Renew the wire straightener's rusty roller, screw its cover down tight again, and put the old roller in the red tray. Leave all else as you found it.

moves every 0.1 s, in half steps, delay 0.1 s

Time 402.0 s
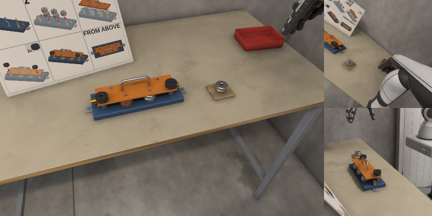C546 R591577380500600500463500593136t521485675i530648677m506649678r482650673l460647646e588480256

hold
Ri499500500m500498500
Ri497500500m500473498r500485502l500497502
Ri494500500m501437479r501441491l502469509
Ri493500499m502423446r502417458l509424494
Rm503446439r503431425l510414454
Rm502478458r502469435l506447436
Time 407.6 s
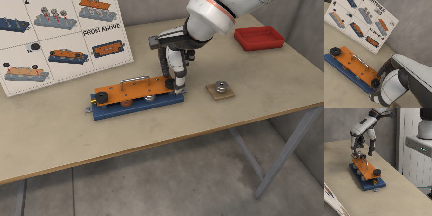C546 R505608381500600500463500593034t521528677i522605678m509562606r486557594l470556584e573484285

hold
hold
hold
Rt500504500i500498500
Rt500506500i500496500
Rt500506500
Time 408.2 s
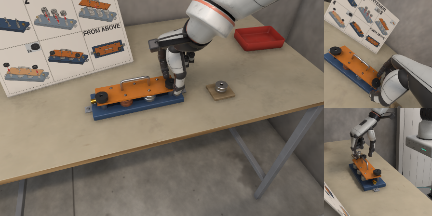C546 R505609381500600500463500593032t521530677i522604678m509562606r486557594l470556584e573484286

Rt500505500i500496500
Rt500504500i499496500
Rt500504500
Rt500504500i500496500
Rt500504500i500495500
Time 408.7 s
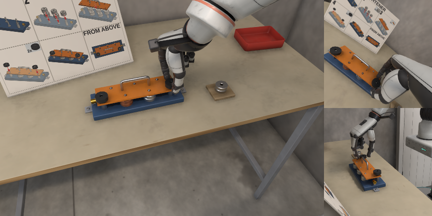C546 R505609381500600500463500593022t521538677i521599678m509561605r486557594l470556584e573484286

Rt500504500
Rt500504500i500495500
Rt499500500i500499500
Rt500503499i500496499m500500499r499500499
Rt501507498i501493498m500500496r499500496l500500497
Rt501510498i501490498m500499495l501500496
Rt501509498i501491498m500500495r500500496l501501496
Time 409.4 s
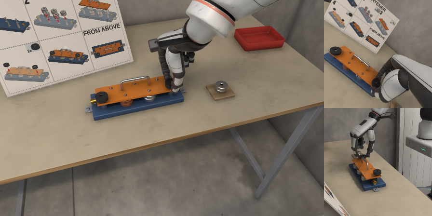C546 R505609381500600500463500593015t521541677i522595678m509562604r486557592l470556584e573484286

Rt501509498i501491498m500500495r500500496l501501496
Rm500500495r500501496
Rm500500496r500501496l501501497
Rm500500496r500501496l500501497
Rm500500496r500501496l500501497
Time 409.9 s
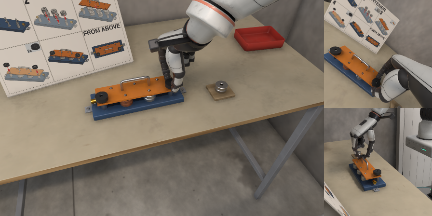C546 R505609381500600500463500593014t522542676i522594678m509561596r486558586l470557578e573484286

Rm500500496r500501496l500501497
hold
Rm500502498r500502498l500501498
hold
hold
Rt500505499i500495499
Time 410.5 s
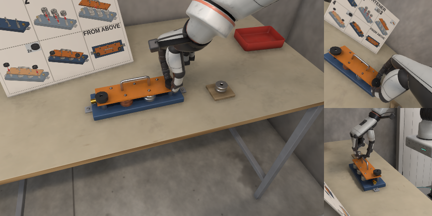C546 R505609381500600500463500593017t521541677i522595678m509563590r486559580l469559573e573484286

Rt501500500i500499500m500499501r500499500l500500501
Rt500499500i500501500
Rt500498500i500502500
Rt500498500i500502500
Rt500497500i500503500
Rt500496500i500503500m500500501r500500502l501499501
Rt500496500i500501500m500499507r500499506l501498505
Rt500497500m500500509r500499505l500499505
Rm500500509r500499509l501498506
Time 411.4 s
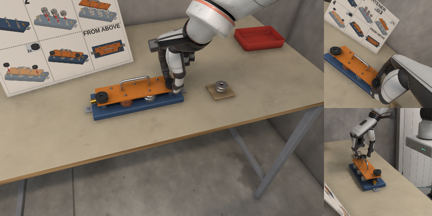C546 R505609381500600500463500593023t521536677i522599678m509561595r486558585l469558577e573484286

Rm500500507l501498505
Rm500500503r499499506l501498504
Rm500500503l500500503
Rl500500502
hold
Rm499501501l501500501
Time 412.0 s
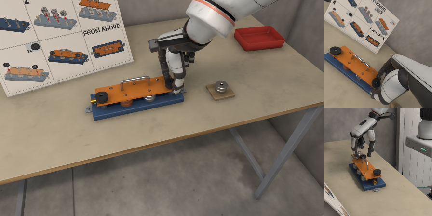C546 R505609381500600500463500593024t521535677i522599678m509561604r486557593l469556584e573484286

R502498500500508500500
R502498500500520500500
R501498498500530500500m500500501
R501498498500534500500
R502498500502534500500
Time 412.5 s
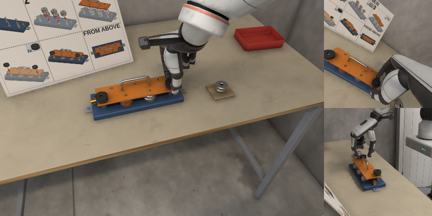C546 R505609381499600499479501598024t521535677i522599678m509562605r486557593l470556585e572484286

R502498501501532498500
R500498500500534498500
R500500500500536500500
R500498498500536500500
R502498500500536498500
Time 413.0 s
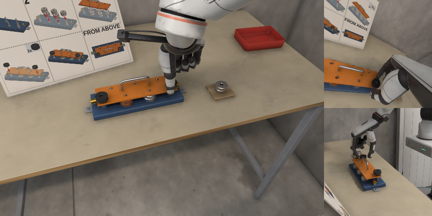C546 R504609381499600500512500599024t521535677i522599678m509562605r486557593l470556585e567486287

R502500500500534498500
R502500500500536498500
R501498498500536498500
R501498498500536498500
R502500500500536500500
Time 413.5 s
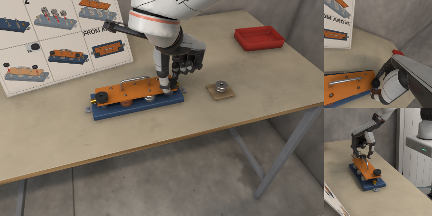C546 R504608381500600500545500589024t521535677i522599678m509562605r486557593l470556585e560489290

R502500500500536500500
R501498498500536498500
R501498498500536498500
R502500500498538500500
R502500500498536500500
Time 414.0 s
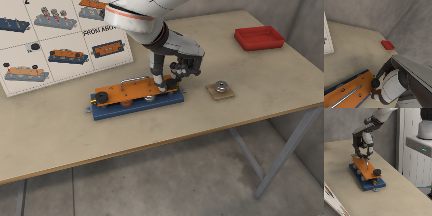C546 R504608381500600500573500568024t521535677i522599678m509562605r486557593l470556585e553494295

R502500500500538498500
R502498500500538498500
R502500501498538500500
R504500501498540500500
R504500501500538500500
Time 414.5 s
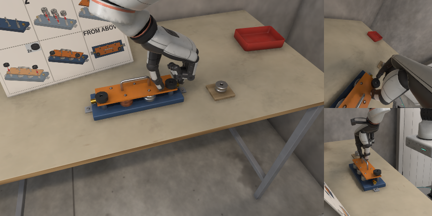C546 R504609382500600500593500537024t521535677i522599678m509562605r486557593l470556585e547501301

R502498500500540500500
R504498499500540500500
R504500499498540500500
R504500499498542500500
R502498500498542500500
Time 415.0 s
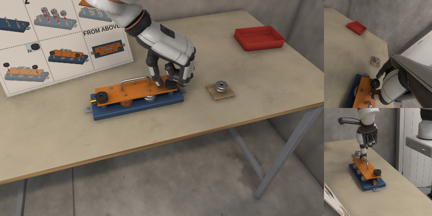C546 R504609382500600500600500500024t521535677i522599678m509562605r486557593l470556585e542508309

R502498501500544500500
R504500501500544500500
R502500500498546500500
R502498500498548500500
R504500501500554500500
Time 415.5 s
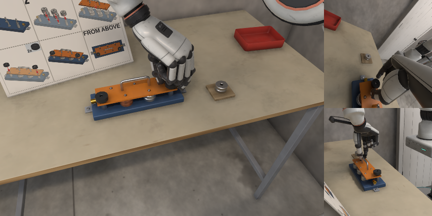C546 R504608382501600500590499457024t521535677i522599678m509562605r486557593l470556585e540517317

R504500501500558502500
R504498499499560502500
R504498499499558502500
R504500499500558502500
R504498499500552502500
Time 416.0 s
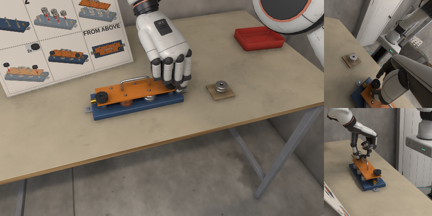C546 R505609382501600500554499416024t521535677i522599678m509562605r486557593l470556585e542525325

R504496499499530502500t500499500
R502498500499510502500
hold
hold
hold
hold
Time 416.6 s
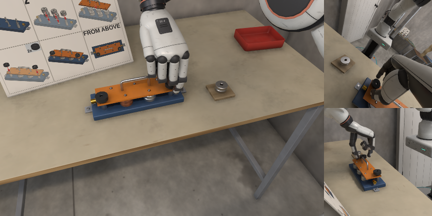C546 R505609382500600499537499407025t521534677i522599678m509562605r486557593l470556585e545525328

hold
Rt500504500i499496500
Rt500505500i499495500
Rt500505500i499494500
Rt500505500i500494500
R503498497t500499500i500494500
Rt500499500i500493500
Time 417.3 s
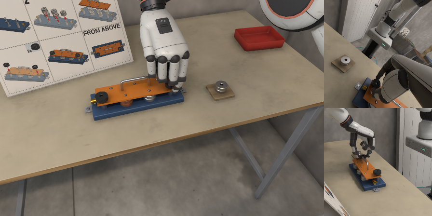C546 R505609382500600499537499407018t521538677i521593678m509562605r486557593l470556585e546525328

Rt501505499i501495499m500500499l500500499
R502498500t501510498i501493497m500500496r500501497l500500497
Rt501513497i501490496m500499495r500500496l501500496
Ri501490497m500500495r500500496l501501496
Rm500500495r500500496l501501496
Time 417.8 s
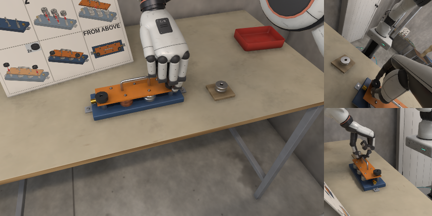C546 R505609382500600499537499407016t521539677i522591678m509562602r486557591l470556582e546525328

Rm500500496r500501496l501501497
Rm500500496r500501496l501501497
Rm500500496r500501496l500501497
hold
Rm500500496r500501496l500501497
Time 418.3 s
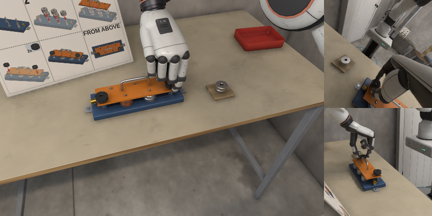C546 R505609382500600499537499407016t521539676i521591678m509562595r486558585l470558576e546525328

Rm500500496l500501497
hold
Rm500502498r499502498
hold
hold
R501496498500498500500
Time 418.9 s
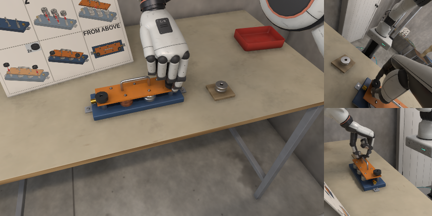C546 R505609382500600499537499407017t521539676i521591678m509564589r485560580l469559573e546525328

R501496498500486500500
R503498497500474500500
R504498499500470500500
R502498500500470500500
R501498498500470500500
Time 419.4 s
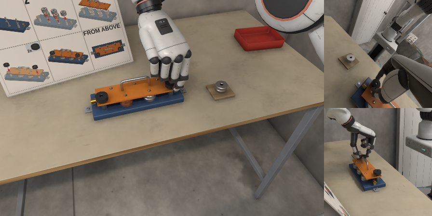C546 R505609382500600499554499416017t522539676i521591678m509564589r485560580l469559573e544525326

R503496497502470500500
R501496498502470500500
R502498500500468498500
R502498500500470498500
R501498498502470500500
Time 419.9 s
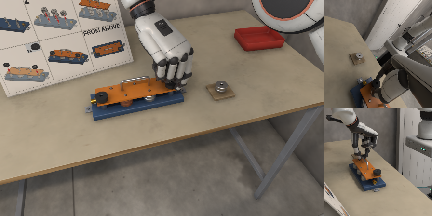C546 R505609382500600499576499435017t523539676i521591678m509564589r485560580l469559573e541523323

R503496497502470500500
R503496497500468500500t498510498m500500499r500502499
R501498498500470500500
R501496498500470500500
R501496498500470500500
